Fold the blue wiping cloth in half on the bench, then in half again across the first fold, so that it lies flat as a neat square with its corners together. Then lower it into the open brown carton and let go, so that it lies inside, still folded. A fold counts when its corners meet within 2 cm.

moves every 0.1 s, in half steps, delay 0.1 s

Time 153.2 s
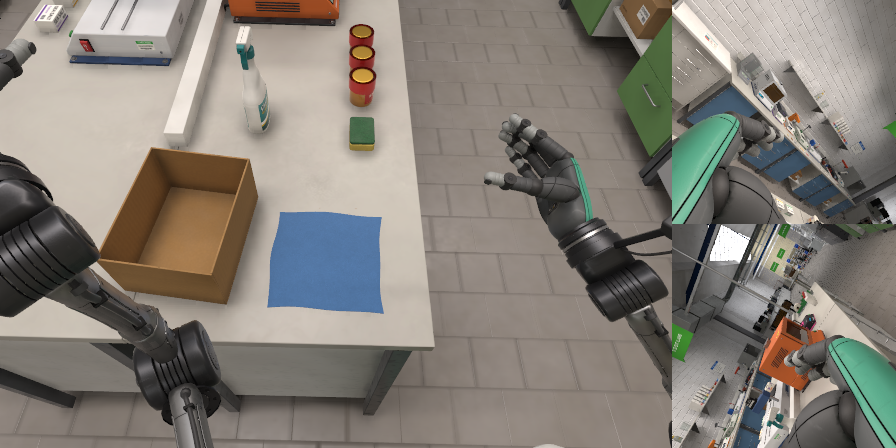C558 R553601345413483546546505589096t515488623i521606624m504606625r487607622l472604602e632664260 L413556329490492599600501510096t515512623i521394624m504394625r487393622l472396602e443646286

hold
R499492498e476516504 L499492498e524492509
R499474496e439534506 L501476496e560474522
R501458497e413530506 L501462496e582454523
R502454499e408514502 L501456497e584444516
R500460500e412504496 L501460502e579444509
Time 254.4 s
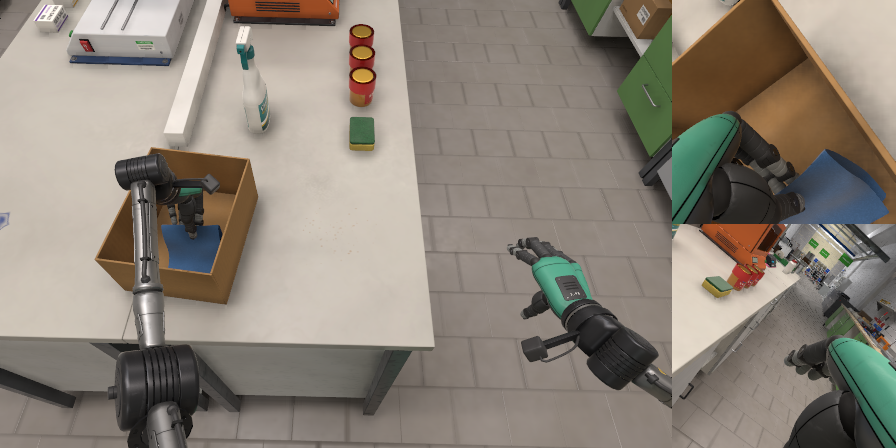C558 R581667329495591541489459591096t515488623i521606624m504606625r488607622l472604602e651641231 L425686366498594467491467406004t515468626i521449626m504450625r487451622l472451610e439642279

L503532539521500499500
L503530533519498500500
L502526525515498499500
L501520516510500499500
L502514512508500499500
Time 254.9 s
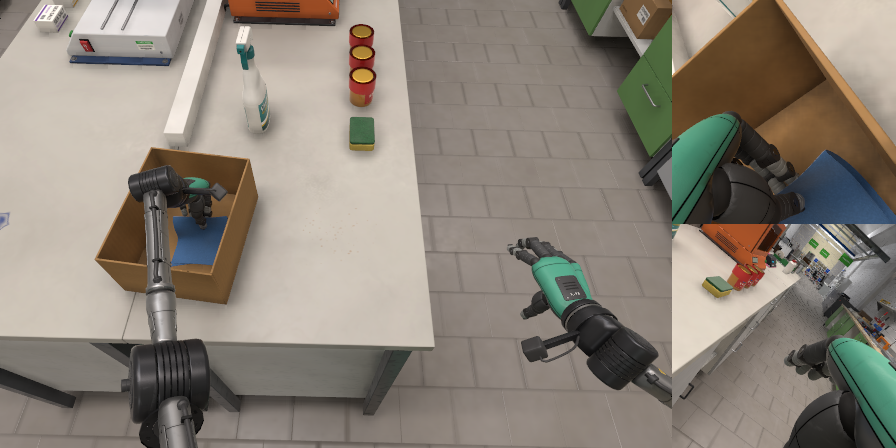C558 R581667329495591541489459591096t515488623i521606624m504606625r488607622l472604602e651641231 L425694376499598483492482402004t515468626i521449626m504450625r487451622l472451610e443642280

hold
hold
L498500501
hold
hold
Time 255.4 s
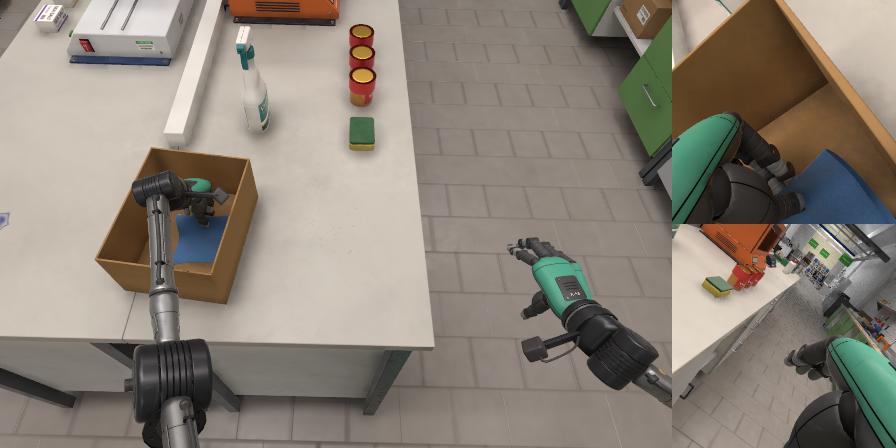C558 R581667329495591541489459591096t515488623i521606624m504606625r488607622l472604602e651641231 L425696378499599486492486401004t515468626i521449626m504449625r487451622l472451610e443642280

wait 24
Lt501483495i499507497m500501499r500499500l500498500
Lt500494497i500496500m500492500r500492500l497490501
Lt500505499i500486501m500483501r500483500l499483501
Lt500510499i500481500m500486500r500482499l500481500
Lt500511499i500483498m500488500r501487499
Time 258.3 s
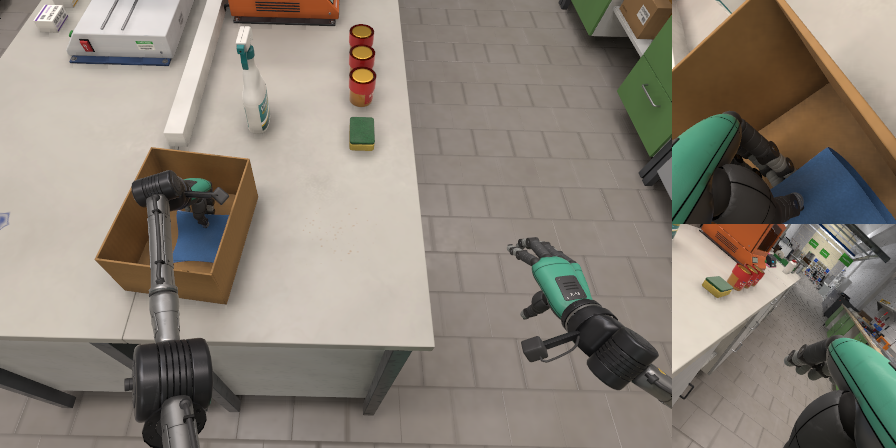C558 R581667329495591541489459591096t515488623i521606624m504606625r488607622l472604602e651641231 L425696378499599486492486401015t515469625i521441627m504437626r487439622l470438611e443642281

Lt500506500i500491499r501493500l501494499
Lt500502500l501496499
hold
Li500501500
hold
hold
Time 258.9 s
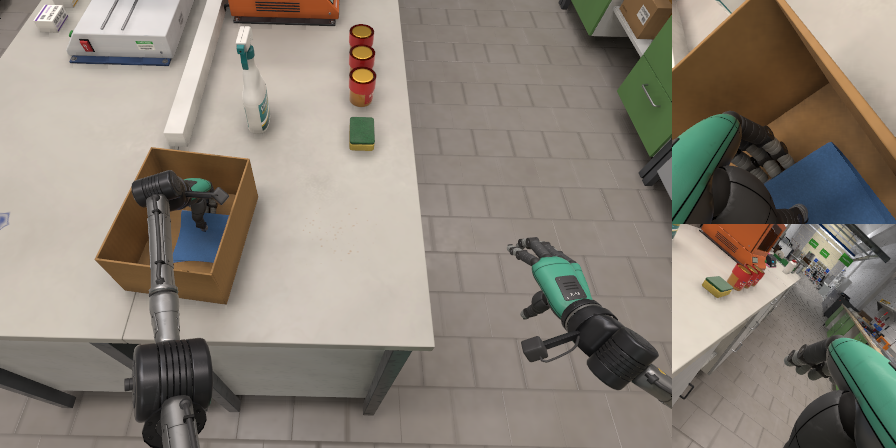C558 R581667329495591541489459591096t515488623i521606624m504606625r488607622l472604602e651641231 L425696378499599486492486401033t515478625i521429626m504429625r488429622l472426609e443642281

hold
L500500506504500501500
L503502514511500501500
L503502520515500499500
L501500523516500499500
L501498523520500497500
L500494519520500497500
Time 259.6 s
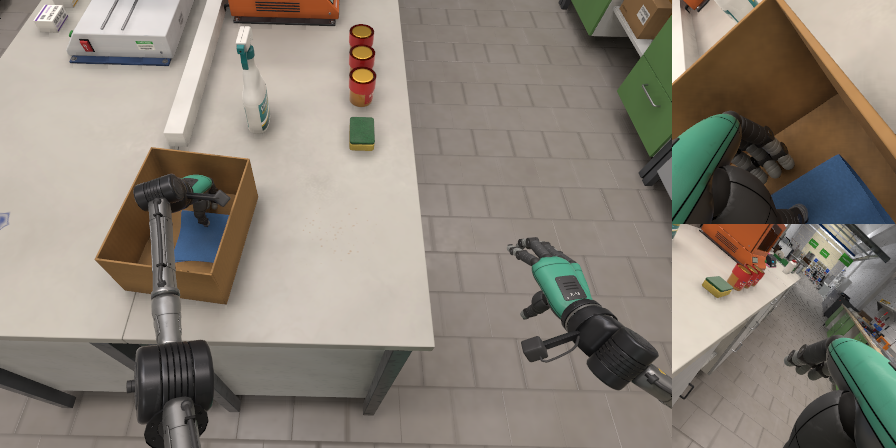C558 R581667329495591541489459591096t515488623i521606624m504606625r488607622l472604602e651641231 L426696382500600496491496400033t515477625i521429626m504429625r488429622l472426609e444643280

L499478511515500499500
L498460501
L497446492
L497432486502500499500
L495422480504500499500
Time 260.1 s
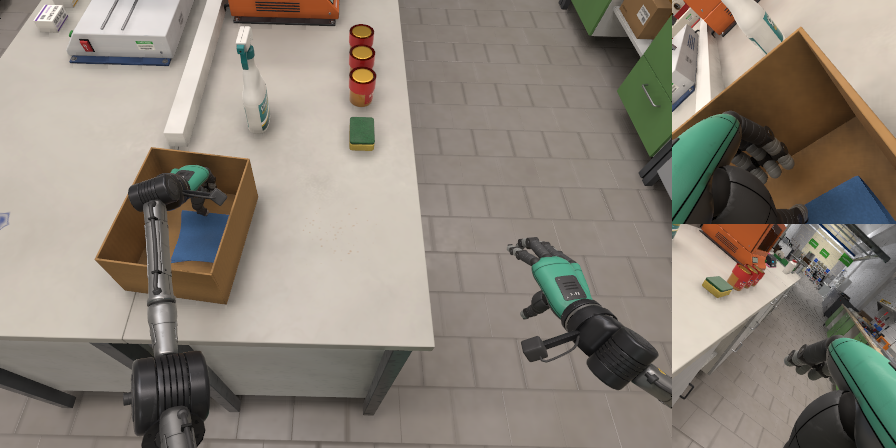C558 R581667329495591541489459591096t515488623i521606624m504606625r488607622l472604602e651641231 L426689385501600506491506401033t515477625i521429626m504429625r488429622l472426609e442647277

L492412475504500499500
L491410467504500499500
L489412462504500499500
L489422449504500499500
L487430437506500498500
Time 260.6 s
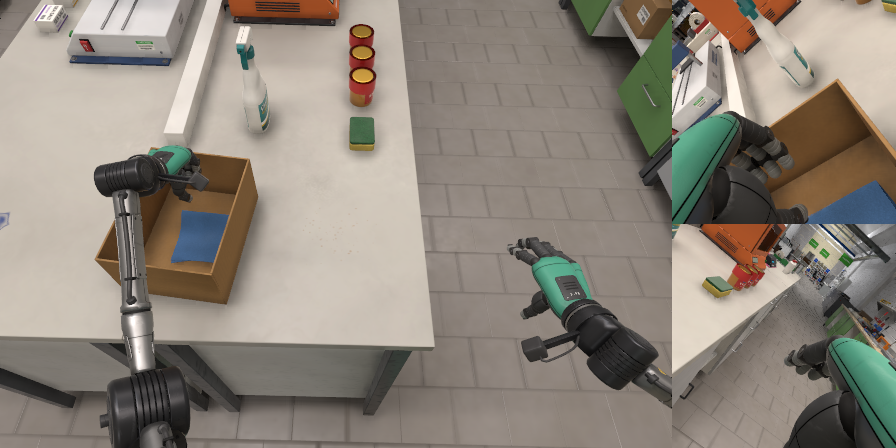C558 R581667329495591541489459591096t515488623i521606624m504606625r488607622l472604602e651641231 L424666378501599511491511401033t515477625i521429626m504429625r488429622l472426609e435649271

L484442427506500498500
L484452423504500499500
L486466429504500499500
L488476439
L490484453502502499500
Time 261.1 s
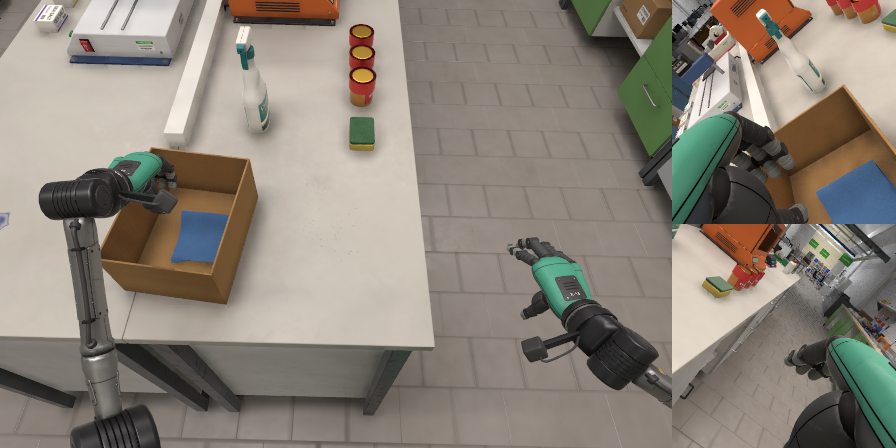C558 R581667329495591541489459591096t515488623i521606624m504606625r488607622l472604602e651641231 L421651359501599517492517402033t515477625i521429626m504429625r488429622l472426609e426654259

L495490466
L496496482499500498500
L498498494
hold
hold
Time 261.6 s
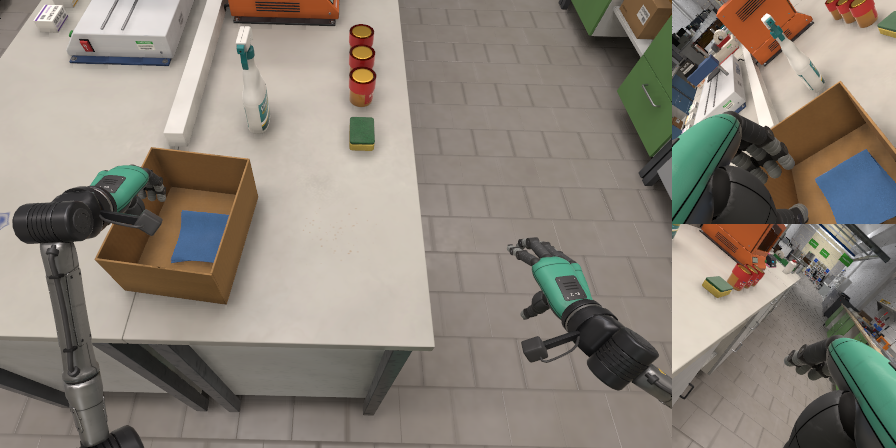C558 R581667329495591541489459591096t515488623i521606624m504606625r488607622l472604602e651641231 L419649351502598518492518402033t515477625i521429626m504429625r488429622l472426609e423656253

hold
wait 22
L505510515498500501500
L510520530496500501500
L515530544494500500500
L518540553492500501500
